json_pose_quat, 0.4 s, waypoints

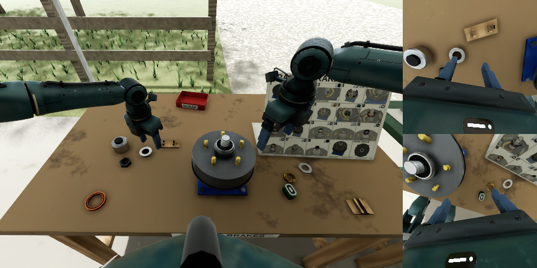R 447 -196 1001, 3 2 -100, 54 -84 0, 94. L 546 179 878, 6 -3 -100, -48 -87 0, 57. Base. Head 0 44. Camera 112 0 1338, 72 0 -70, 0 -100 0
{"right": {"position": [0.447, -0.196, 1.001], "rotation": [0.005, -0.959, -0.284, -0.020], "gripper": 0.094}, "left": {"position": [0.546, 0.179, 0.878], "rotation": [0.009, 0.968, -0.250, 0.032], "gripper": 0.057}, "base": [0.000, 0.000, 0.000], "head": [0.001, 0.769]}

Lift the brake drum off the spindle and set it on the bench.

{"right": {"position": [0.449, -0.141, 0.993], "rotation": [0.017, -0.878, -0.477, -0.029]}, "left": {"position": [0.528, 0.118, 0.926], "rotation": [0.043, 0.889, -0.450, 0.081]}}
